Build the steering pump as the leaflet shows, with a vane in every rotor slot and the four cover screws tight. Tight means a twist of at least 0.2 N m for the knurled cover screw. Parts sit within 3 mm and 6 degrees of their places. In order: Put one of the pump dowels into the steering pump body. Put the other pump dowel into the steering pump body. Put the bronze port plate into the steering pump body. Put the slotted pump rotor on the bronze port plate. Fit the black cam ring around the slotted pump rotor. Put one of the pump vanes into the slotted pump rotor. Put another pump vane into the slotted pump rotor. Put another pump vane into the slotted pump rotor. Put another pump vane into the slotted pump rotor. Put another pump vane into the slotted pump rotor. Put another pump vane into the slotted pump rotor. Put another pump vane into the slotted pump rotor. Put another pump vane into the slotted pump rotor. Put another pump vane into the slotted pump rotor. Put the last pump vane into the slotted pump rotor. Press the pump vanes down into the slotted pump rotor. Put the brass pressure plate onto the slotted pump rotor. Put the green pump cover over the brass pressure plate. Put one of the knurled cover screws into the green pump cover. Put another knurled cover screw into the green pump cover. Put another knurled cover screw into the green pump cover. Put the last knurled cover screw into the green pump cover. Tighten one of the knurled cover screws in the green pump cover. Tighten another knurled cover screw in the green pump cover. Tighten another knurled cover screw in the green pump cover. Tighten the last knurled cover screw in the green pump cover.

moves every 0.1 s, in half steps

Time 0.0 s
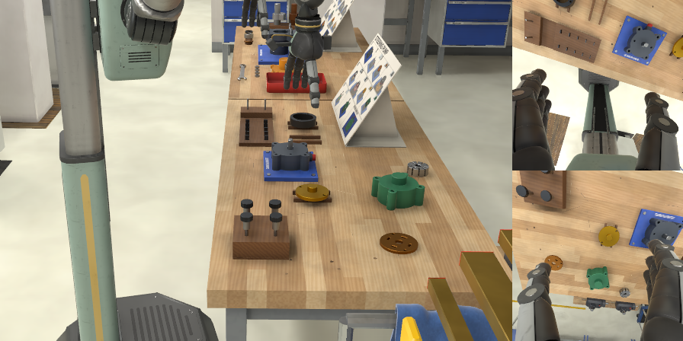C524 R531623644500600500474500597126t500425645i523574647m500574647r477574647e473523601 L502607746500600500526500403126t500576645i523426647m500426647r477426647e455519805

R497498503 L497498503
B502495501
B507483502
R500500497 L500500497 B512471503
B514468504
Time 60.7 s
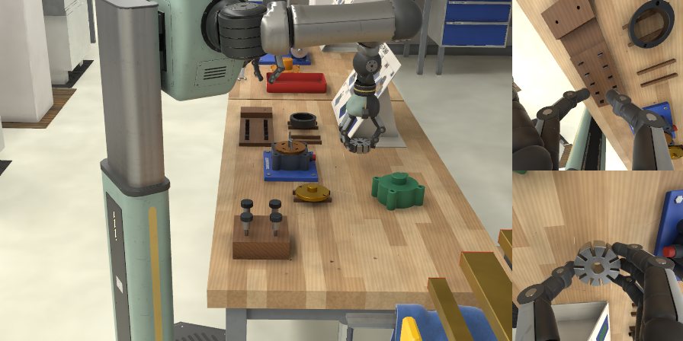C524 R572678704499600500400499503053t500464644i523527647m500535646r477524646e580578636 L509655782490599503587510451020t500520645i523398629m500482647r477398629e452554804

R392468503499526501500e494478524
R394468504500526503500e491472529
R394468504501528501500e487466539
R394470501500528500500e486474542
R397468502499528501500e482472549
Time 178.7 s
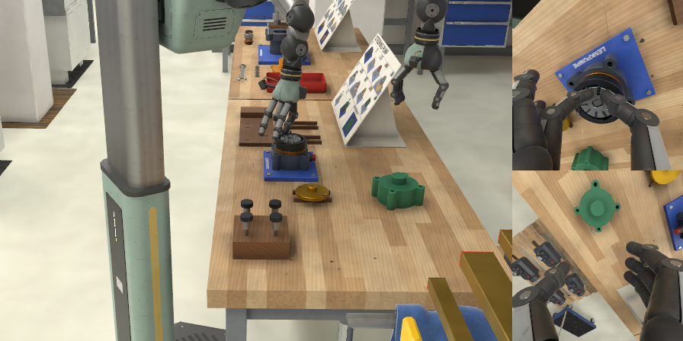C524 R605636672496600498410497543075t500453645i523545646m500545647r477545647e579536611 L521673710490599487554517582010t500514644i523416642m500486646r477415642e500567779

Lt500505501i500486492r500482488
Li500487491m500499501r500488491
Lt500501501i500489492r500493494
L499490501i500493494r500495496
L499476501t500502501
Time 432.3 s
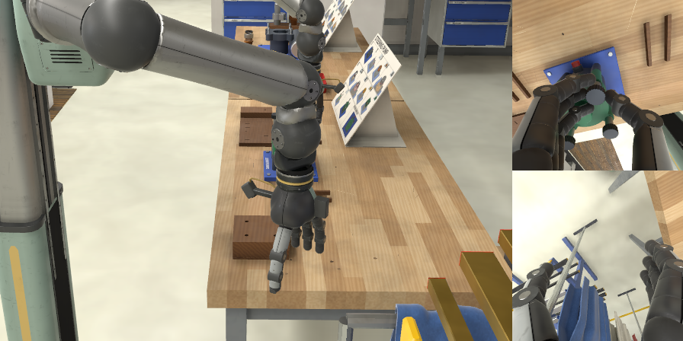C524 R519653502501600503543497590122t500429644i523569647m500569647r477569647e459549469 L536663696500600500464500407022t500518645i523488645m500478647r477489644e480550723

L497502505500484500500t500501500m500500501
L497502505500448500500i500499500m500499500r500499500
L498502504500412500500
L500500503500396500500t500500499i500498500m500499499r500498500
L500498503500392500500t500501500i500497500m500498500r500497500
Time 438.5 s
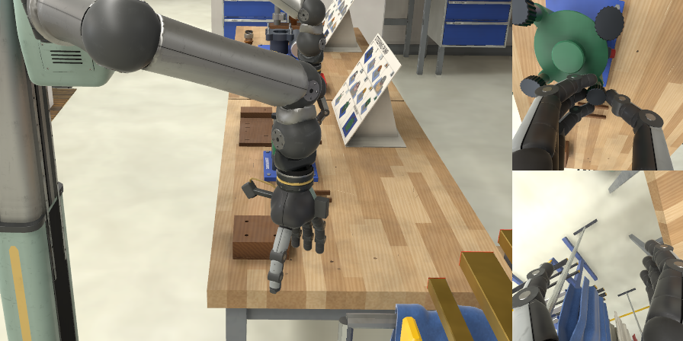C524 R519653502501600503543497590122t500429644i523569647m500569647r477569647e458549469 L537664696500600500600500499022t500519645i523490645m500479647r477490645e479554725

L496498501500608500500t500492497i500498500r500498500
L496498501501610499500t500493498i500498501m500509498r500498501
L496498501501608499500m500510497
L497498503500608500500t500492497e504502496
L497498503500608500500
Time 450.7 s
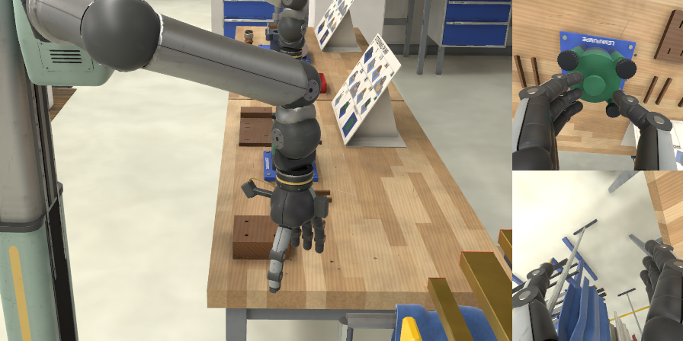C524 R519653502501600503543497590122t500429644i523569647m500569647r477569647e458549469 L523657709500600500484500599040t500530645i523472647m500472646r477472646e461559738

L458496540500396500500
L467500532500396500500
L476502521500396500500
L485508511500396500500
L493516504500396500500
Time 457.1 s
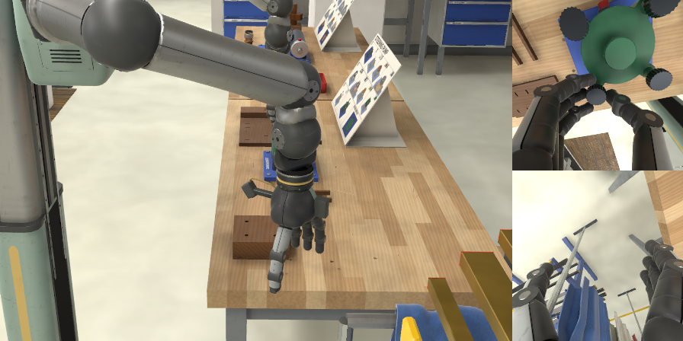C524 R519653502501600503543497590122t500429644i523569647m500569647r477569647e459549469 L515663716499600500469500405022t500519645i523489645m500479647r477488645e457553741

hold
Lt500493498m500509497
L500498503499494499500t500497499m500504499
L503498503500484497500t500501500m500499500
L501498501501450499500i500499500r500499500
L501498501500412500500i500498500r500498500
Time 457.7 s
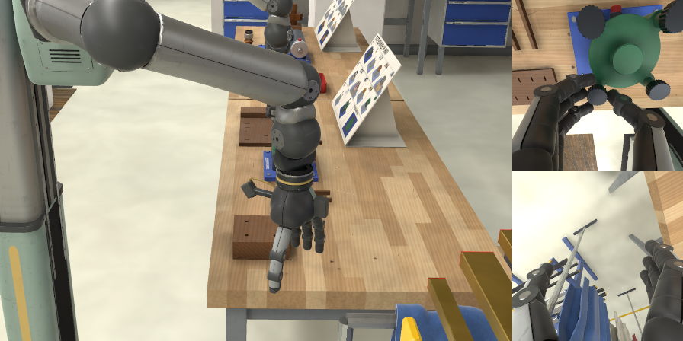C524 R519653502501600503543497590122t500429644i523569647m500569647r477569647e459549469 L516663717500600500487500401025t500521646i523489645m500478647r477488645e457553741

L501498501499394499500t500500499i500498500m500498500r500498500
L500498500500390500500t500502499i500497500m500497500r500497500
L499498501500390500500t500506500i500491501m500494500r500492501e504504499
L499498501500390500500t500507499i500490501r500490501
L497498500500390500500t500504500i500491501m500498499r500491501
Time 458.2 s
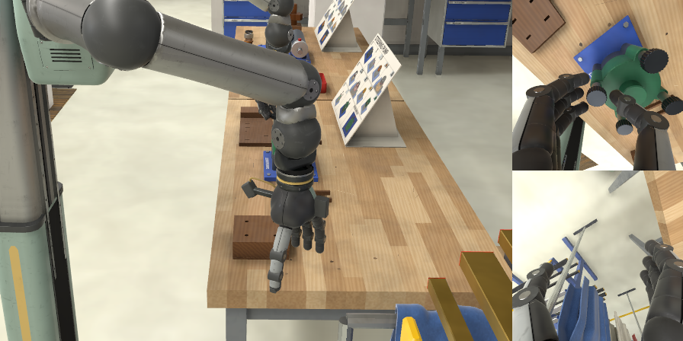C524 R519653502501600503543497590122t500429644i523569647m500569647r477569647e459549469 L516663717500600500584500446036t500527645i523479646m500473647r477479646e456556741

L496500501500388500500m500501499r500494501
L499500501500390500500i500497501
L499498501500390500500e504506499
L497498500500392500500
L497498500500390500500
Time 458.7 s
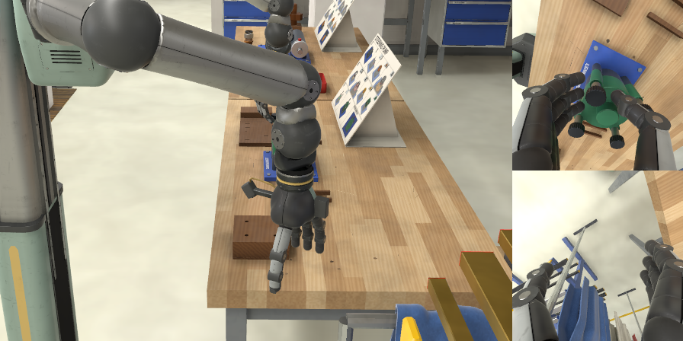C524 R519653502501600503543497590122t500429644i523569647m500569647r477569647e459549469 L516663717500600500589500546036t500527645i523475647m500474646r477475646e455558742

L497498500500390500500
L499498501500390500500e506502497
L496500501500390500500
L497498500500392500500
L496498498500392500500
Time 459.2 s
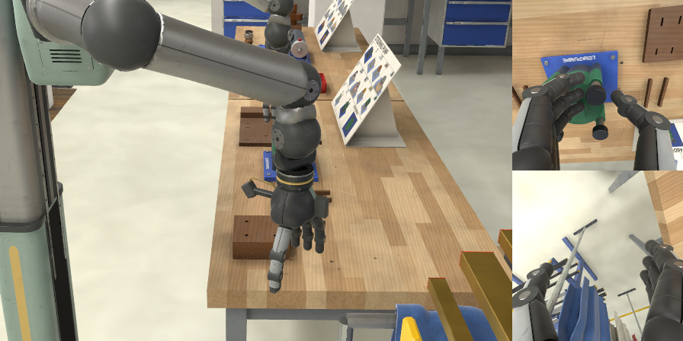C524 R519653502501600503543497590122t500429644i523569647m500569647r477569647e459549469 L516663717500600500505500600036t500527645i523475647m500474646r477475646e454560742

L497498500500390500500
L497498500500390500500e501502499
L497498500500392500500
L499498499500390500500
L497498500500390500500
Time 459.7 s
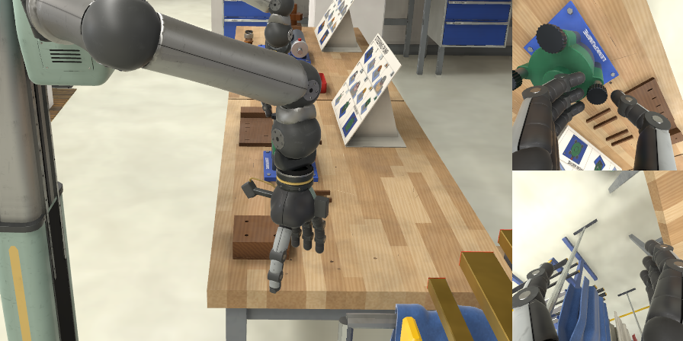C524 R519653502501600503543497590122t500429644i523569647m500569647r477569647e459549469 L516663717500600500416500555036t500527645i523475647m500474646r477475646e454562742

L496498498500390500500
L496500498500390500500e501502499
L499498499499390499500
L499498499499392499500
L497500500500392500500
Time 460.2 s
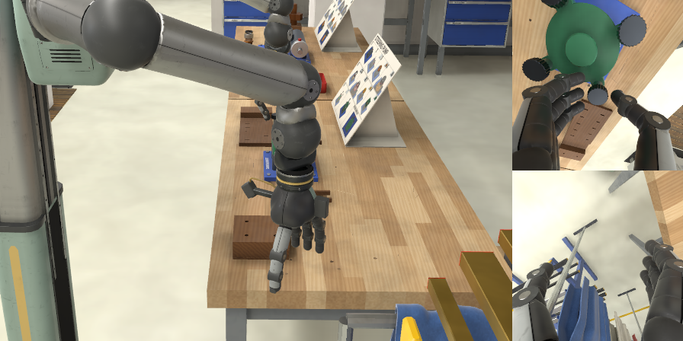C524 R519653502501600503543497590122t500429644i523569647m500569647r477569647e459549469 L516663717500600500411500455036t500527645i523475647m500474646r477475646e453563743

L499498499500396500500
L499498499500432500500
hold
L497500500500496500500
hold
Lt500499500i500502500m500501500r500501500
Lt500495500i500505500m500505500r500504500
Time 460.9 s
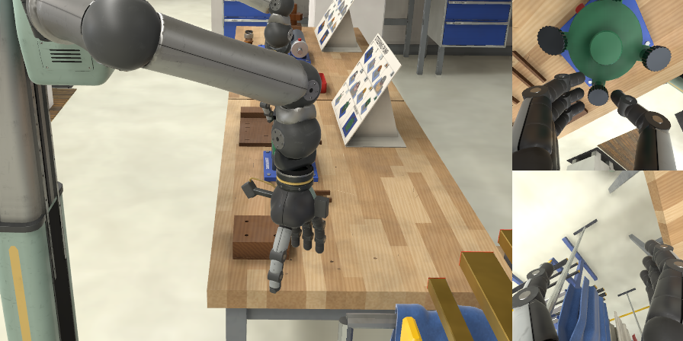C524 R519653502501600503543497590122t500429644i523569647m500569647r477569647e459549469 L516663717500600500436500423036t500527645i523475647m500474646r477475646e453565742

Li500505500m500508500
Lt500495500i500505500m500505500r500504500
Lt500495500i500505500m500505500r500504500
Lt500500501i500504500m500501500r500504500
L497498500500506500500t500501500r500504500
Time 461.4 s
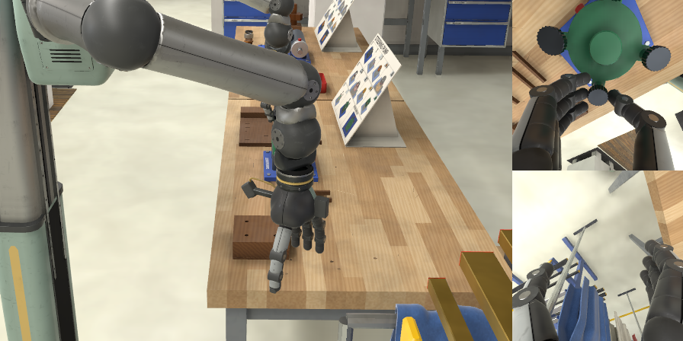C524 R519653502501600503543497590122t500429644i523569647m500569647r477569647e459549469 L516663717500600500436500423025t500523645i523482647m500480647r477481646e453565742

L497498500500542500500t500488496i500505498m500506498r500504499e509490498
L497498500500584500500t500476490i500510496m500513496r500509497
L499498499500604500500t500470485i500514494m500517494r500513495
L500496500500608500500t500474487i500510496r500509496
L503496503499610499500t500478489m500520493r500505498
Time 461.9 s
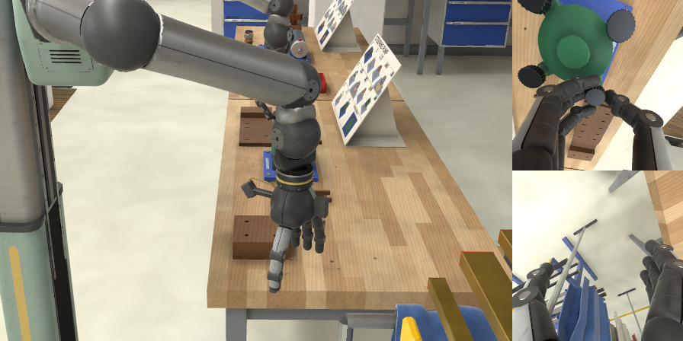C524 R519653502501600503543497590122t500429644i523569647m500569647r477569647e459549469 L515663717500600500401500486021t500516644i523495642m500478647r477493642e453563742

L504496502499610499500t500482492i500500501m500517495r500500501
L504496502500610500500t500485494i500497502m500516496r500498502e510488496
L504496499500610500500t500487495i500496502m500515496r500497502
L503496497500610500500t500489496m500514496r500496501
L501498499500610500500t500491497i500496502m500512497r500496501
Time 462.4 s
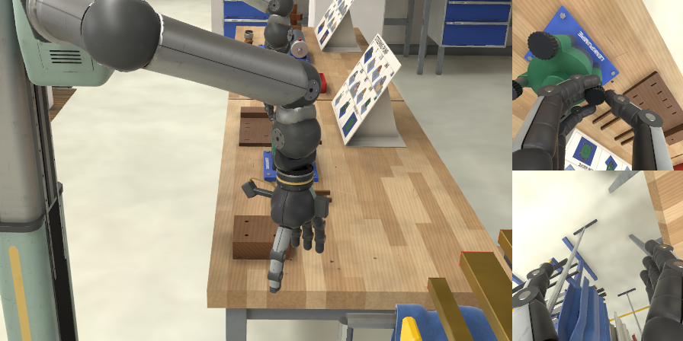C524 R519653502501600503543497590122t500429644i523569647m500569647r477569647e459549469 L516663718500600500438500579022t500517644i523493643m500478647r477491644e454561742

L500498497500610500500t500492497r500496501
L500496497500610500500t500493498i500497501
L499496499500608500500t500493498m500513497e510490496
L499498499500610500500t500493498
L499498499501610499500t500494498m500512497r500499501
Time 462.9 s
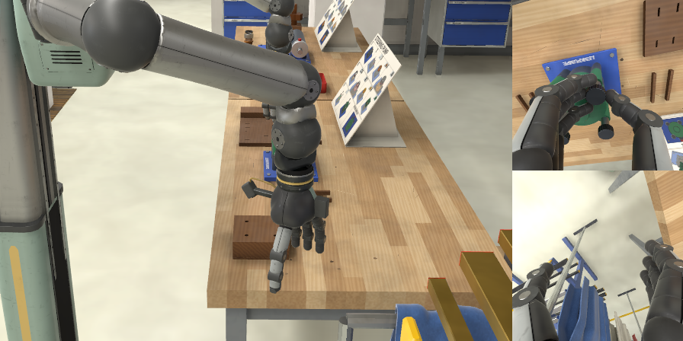C524 R519653502501600503543497590122t500429644i523569647m500569647r477569647e459549469 L516663717500600500537501593022t500518645i523490645m500479647r477488645e455559742

L497498500501610499500i500499501m500509498r500498501
L499498501500610500500t500494498e507492496
L499498501500610500500t500495498i500498500m500509497
L497498500500610500500t500496498i500499500r500499500
L497500500501610499500i500499500m500509497r500499500e510490496
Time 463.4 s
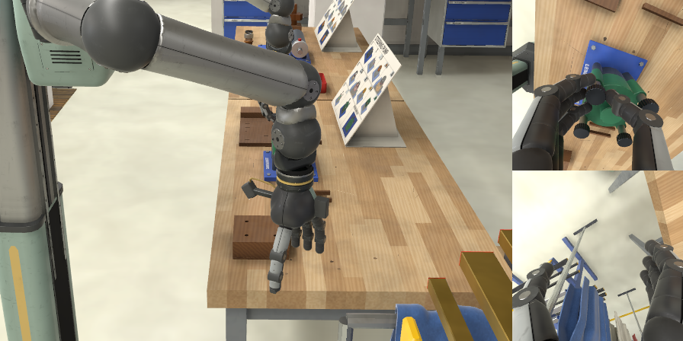C524 R519653502501600503543497590122t500429644i523569647m500569647r477569647e459549469 L516663716500600500599500515023t500519645i523488645m500479647r477486646e455558742

L499498501501610499500t500495498m500510497
L499498501500610500500t500492498i500501500m500511497r500501500
L497498503500610500500t500489496i500503499m500513496r500503499
L498498504500610500500
L498498504500610500500m500513496e509490498
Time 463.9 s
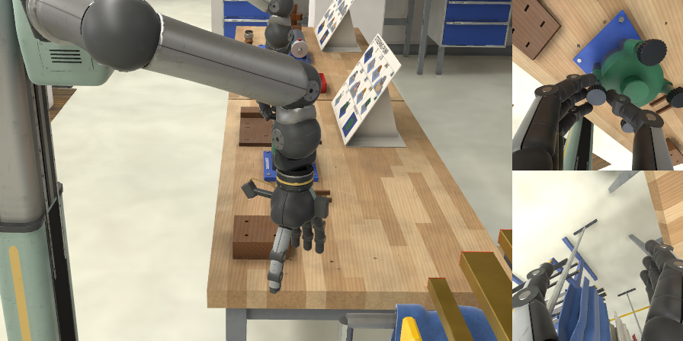C524 R519653502501600503543497590122t500429644i523569647m500569647r477569647e459549469 L516663716499600500562500422022t500519645i523490645m500479647r477488645e456556741

L499496501499610499500
L500496503499608499500t500491497m500512496
L500496503500604497500i500499500r500499500e506488495
L500496503501568499500t500492497
L501496501500524500500i500499501m500511497
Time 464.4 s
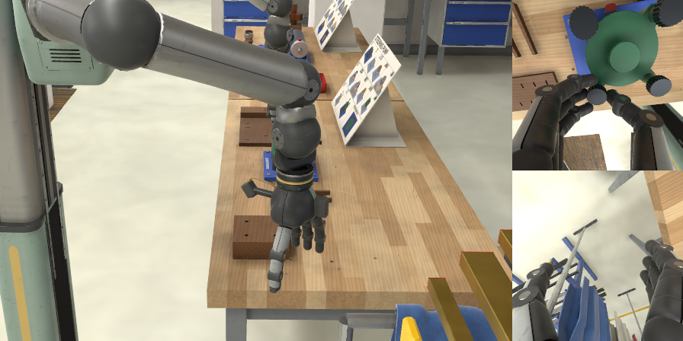C524 R519653502501600503543497590122t500429644i523569647m500569647r477569647e459549470 L516663716500600500476500403022t500520645i523490644m500480647r477488645e457553741

hold
Lt500490496
Lt500492497m500509497
L501496501500496497500t500497499m500503499
L501496501500486497500t500501500m500499500
L501496501500450500500i500499500r500499500
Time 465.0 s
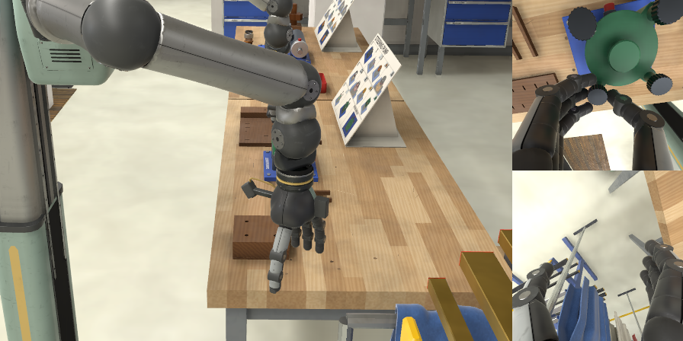C524 R519653502501600503543497590122t500429644i523569647m500569647r477569647e459549470 L516663717500600500478500402024t500521645i523490645m500479647r477487645e457553741

L500498500500412500500i500498500m500499500r500498500
L500498500500394500500t500500499m500499500
L499498501500390500500t500502500i500497500m500497500r500497500
L499498501500390500500t500506500i500491501m500494500r500493501e501504499
L497500500500392500500i500488501m500495499r500491501
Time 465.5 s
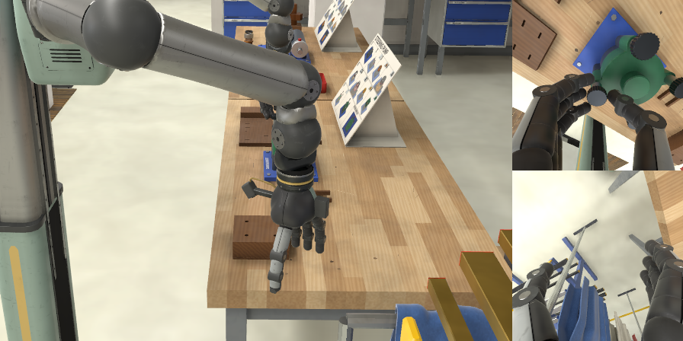C524 R519653502501600503543497590122t500429644i523569647m500569647r477569647e459549469 L516663717500600500566500425030t500524645i523485646m500476647r477483645e456556741

L499498499500390500500t500504500m500498499r500492501
L499498501500390500500i500494500
L499500501500390500500i500497500m500501500r500497501
L496500501500390500500e504504499
L496498501500390500500
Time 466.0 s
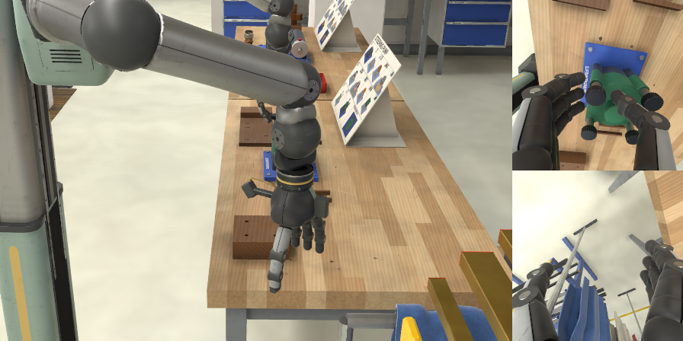C524 R519653502501600503543497590122t500429644i523569647m500569647r477569647e459549469 L516663717500600500600500509036t500527645i523475646m500474647r477476646e455558742

L499498501500392500500
L497500500500392500500
L497498500500392500500
L497498500500392500500e501502499
L497500500500392500500
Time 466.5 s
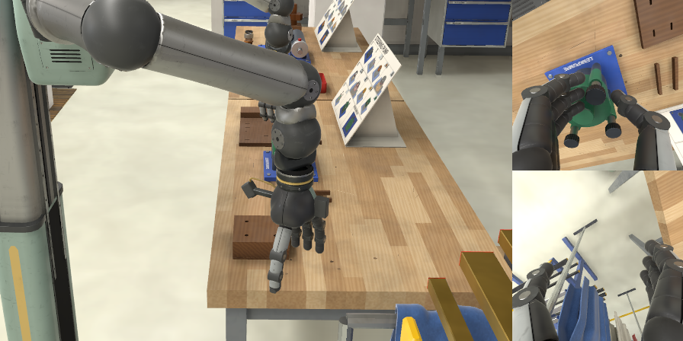C524 R519653502501600503543497590122t500429644i523569647m500569647r477569647e459549469 L516663717500600500533500594035t500527645i523475646m500474647r477475647e454560742

L499498499500390500500
L496498498500390500500
L496498501500390500500
L496498501500392500500e501504499
L497500500500390500500
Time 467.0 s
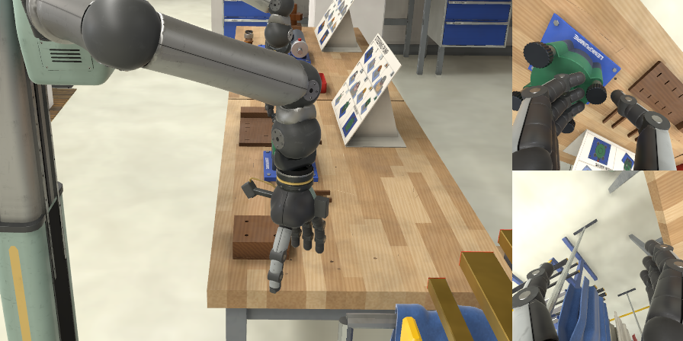C524 R519653502501600503543497590122t500429644i523569647m500569647r477569647e459548469 L516663717500600500435500576035t500527645i523475646m500474647r477475647e454562742

L499500499500390500500
L496500498500390500500
L497498497499390499500e504502499
L499498499499390499500
L499496499500390500500
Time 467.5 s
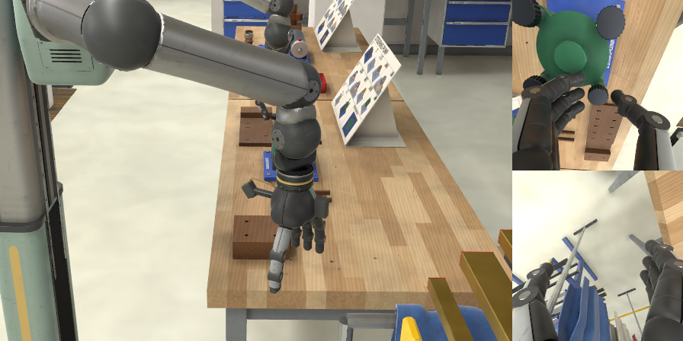C524 R519653502501600503543497590122t500429644i523569647m500569647r477569647e459549469 L516663717500600500402500482035t500527645i523475646m500474647r477475647e453563742

L496498498500392500500
L499498499500396500500
L497498500500432500500
L497498500500476500500
hold
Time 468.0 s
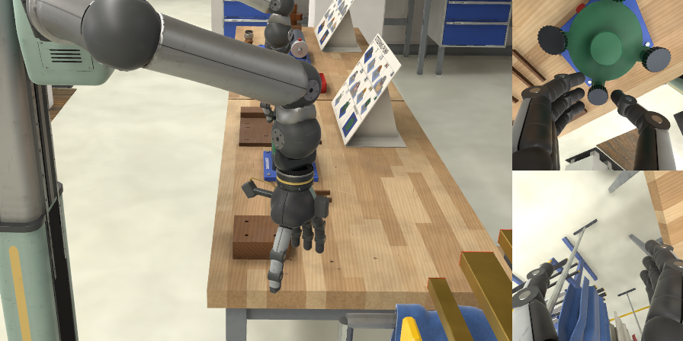C524 R519653502501600503543497590122t500429644i523569647m500569647r477569647e459549469 L516663717500600500438500422035t500527645i523475646m500474647r477475647e453565742

L497498500500500500500
hold
Lt500498500i500501500m500502500r500501500
Lt500494500i500504500m500505500r500505500
Lm500505500
Lt500494500i500504500m500505500r500505500
Lt500494500i500504500m500505500r500505500
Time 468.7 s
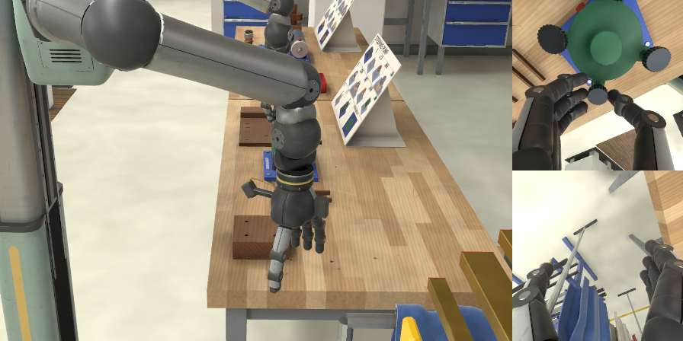C524 R519653502501600503543497590122t500429644i523569647m500569647r477569647e459549469 L516663717500600500438500422025t500522645i523479646m500479647r477480647e453564742

Lt500499500i500504501m500505500r500504500
L499500501500504500500i500504500m500500499r500503500
L499500501500542500500t500488496i500504499m500506498r500504499e504492499
L497500500500586500500t500477490i500508496m500511496r500509496
L500498500501604499500t500472487i500510496m500515495r500511495
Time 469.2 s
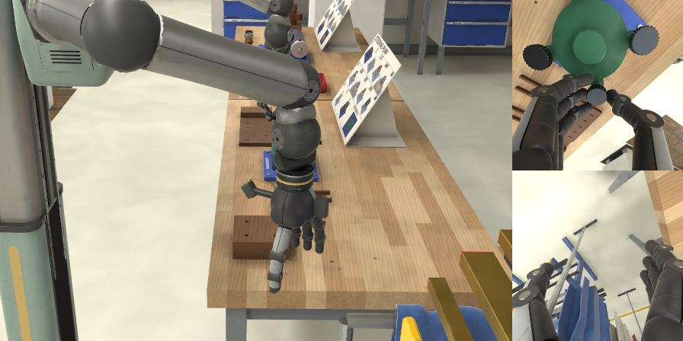C524 R519653502501600503543497590122t500429644i523569647m500569647r477569647e459549469 L515663717500600500411500455022t500518645i523487644m500479647r477489644e453563742

L501496501501610499500t500477489i500507497m500515495r500507497
L503496503499610499500t500480491i500503499
L504496502499610499500t500484493i500499501m500516496r500499501e509488498
L504496502500610500500t500486494i500498501m500514496
L503496500500610500500t500487495i500497501m500513496r500497501
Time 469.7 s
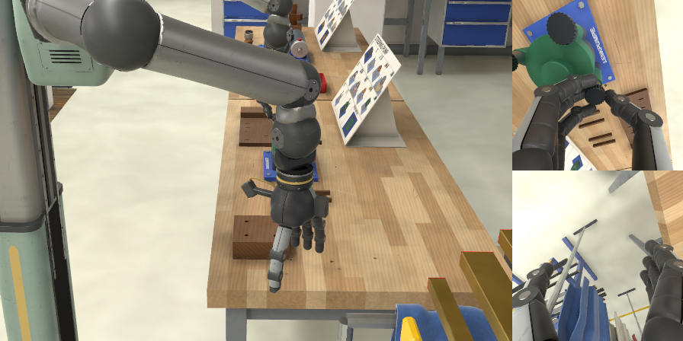C524 R519653502501600503543497590122t500429644i523569647m500569647r477569647e459549470 L515664717500600500416500554022t500517644i523490643m500478647r477492643e453562742

L503496500500612500500t500489496i500497501m500513497r500497501
L503496500500610500500t500490496i500497501m500513496r500497501
L501496499500610500500
L501496499501610499500e514490495
L499496499501610499500t500490496
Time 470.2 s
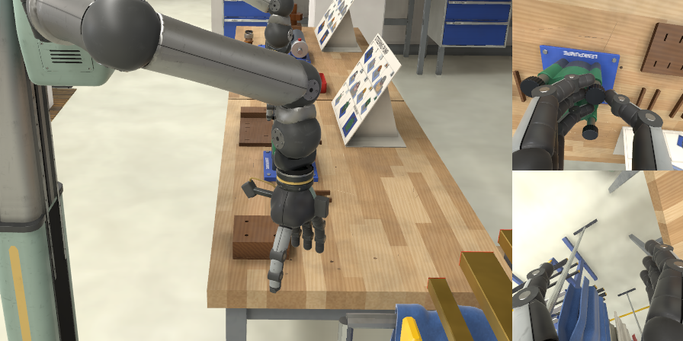C524 R519653502501600503543497590122t500429644i523569647m500569647r477569647e459549469 L516663718500600500495500600022t500517645i523487644m500478647r477489644e454560742

L499496499500610500500m500514496
L499496499500608500500
L497496500501608499500
L497496500501610499500e510490496
L497496500501610499500
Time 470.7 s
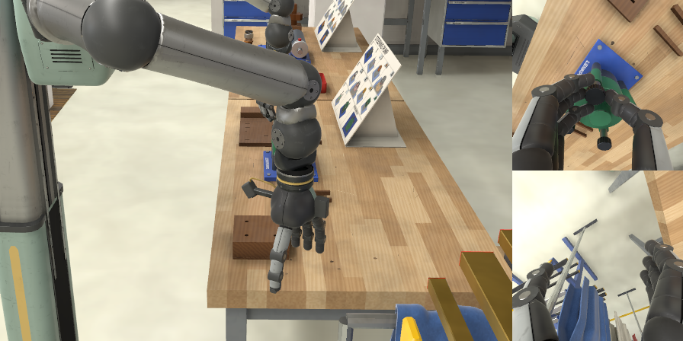C524 R519653502501600503543497590122t500429644i523569647m500569647r477569647e459549469 L517663717500600499589500546022t500517645i523487644m500478647r477489644e455558742

L496496501501610499500
L496496501503610500500
L496498501501608501500e512492495
L494496503500608500500
L496496504500610500500
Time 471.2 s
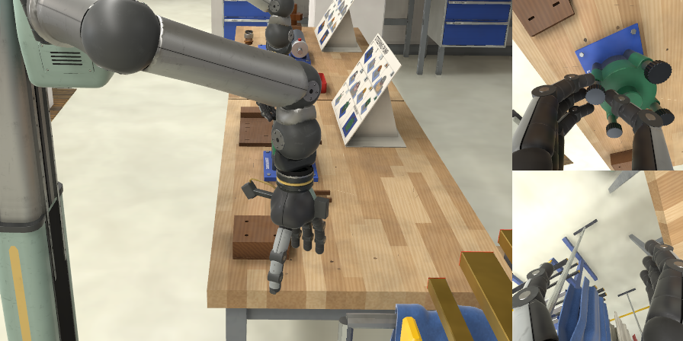C524 R519653502501600503543497590122t500429644i523569647m500569647r477569647e458549469 L516663716500600500584500446022t500518645i523487644m500479647r477489644e456557741

L496496504501610499500e507486496
L496496504501610499500
L498496504500608500500
L498496504500610500500
L498496504499604499500
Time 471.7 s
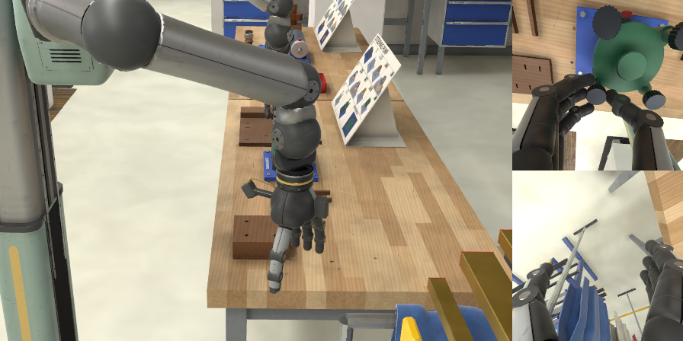C524 R519653502501600503543497590122t500429644i523569647m500569647r477569647e459549469 L516663716500600500496500400022t500519645i523487644m500479647r477489644e457554741

L498496504499566499500t500487495
L500496503501524499500
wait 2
L497498500500500500500
hold
L499498501
hold
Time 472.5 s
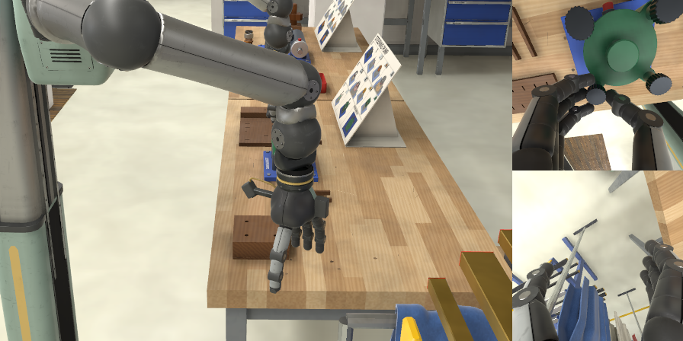C524 R519653502501600503543497590122t500429644i523569647m500569647r477569647e459549470 L515664716500600500475500403022t500518645i523487644m500479647r477489644e457554741

L497498500
hold
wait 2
L500496503500496500500t500491497m500510497
L501496504500484500500t500497499m500504499
L501496504499446499500t500500499m500499500
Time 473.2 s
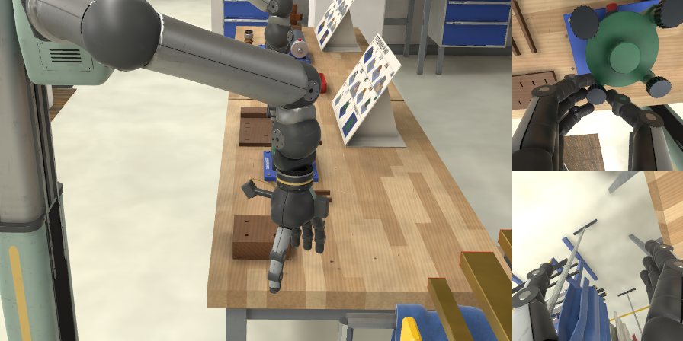C524 R519653502501600503543497590122t500429644i523569647m500569647r477569647e459549469 L516663716500600500481500402023t500519645i523487644m500479647r477489644e457554741

L501496504499410499500t500500499i500499500r500499500
L500498503500394500500t500500499i500498500m500499500r500498500
L499500501500388500500i500498500m500498500r500498500
L499498501500388500500t500502500i500496500m500496500r500496500e504502499
L499498501500390500500t500506500i500492501m500494500r500491501
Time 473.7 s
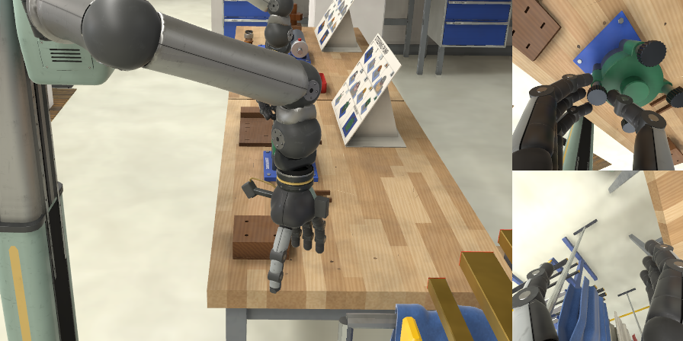C524 R519653502501600503543497590122t500429644i523569647m500569647r477569647e459548469 L516663717500600500576500436029t500522645i523484644m500475647r477486644e456556742

L499498501500392500500t500507500i500491502m500496500r500490502
L496500501500392500500t500505500m500499500r500491502
L497498500500390500500t500502500i500496501m500501499
L497498500500390500500i500497500m500502499r500497501
L500498500500392500500i500498500e506504497
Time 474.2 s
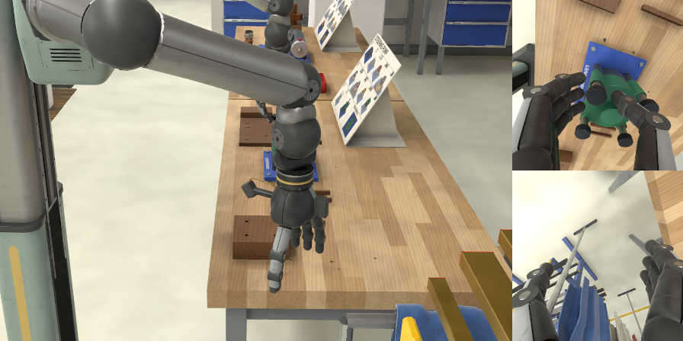C524 R519653502501600503543497590122t500429644i523569647m500569647r477569647e459548470 L516663717500600500594500533036t500527645i523475646m500474647r477476646e455559742

L500498500500392500500r500499500
L500498500500392500500r500499500
L496500501500392500500
L494498500500390500500
L497498500500392500500e501502499
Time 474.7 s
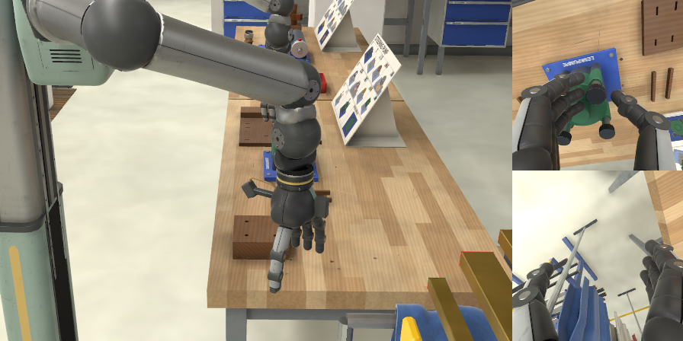C524 R519653502501600503543497590122t500429644i523569647m500569647r477569647e459549469 L516663717500600500519500598036t500528645i523475646m500474646r477475647e454561742

L497498500500392500500
L497498500500392500500
L497500500500390500500
L497498500500390500500e501500499
L497498500499392499500
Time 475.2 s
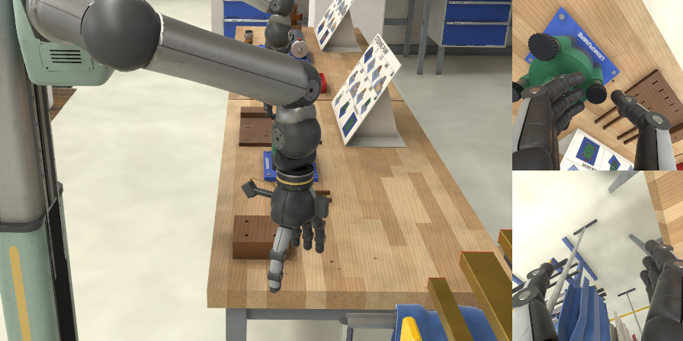C524 R519653502501600503543497590122t500429644i523569647m500569647r477569647e459549469 L516663717500600500425500567036t500528645i523475646m500474646r477475647e454562742

L499498499499392499500
L496500498500390500500
L496498498500390500500
L497500497500392500500
L499500499500392500500e507504496
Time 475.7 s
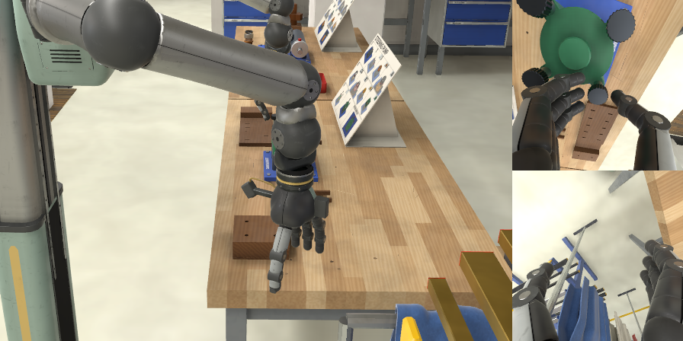C524 R519653502501600503543497590122t500429644i523569647m500569647r477569647e459549469 L516663717500600500405500470036t500528645i523475646m500474646r477475647e453564742

L499498499500392500500
L499498499500398500500
L497498500500436500500
hold
hold
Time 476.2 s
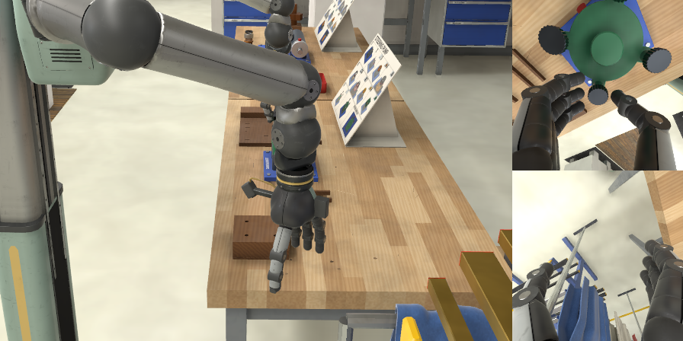C524 R519653502501600503543497590122t500429644i523569647m500569647r477569647e459549469 L516663717500600500438500422036t500528645i523475646m500474646r477475647e453565742

hold
Lt500496500i500503500m500503500r500503500
Lt500495500i500506500m500505500r500505500
Lt500495500i500504500
Lt500495500i500504500m500505500r500505500
Lt500495500i500504500m500505500r500505500
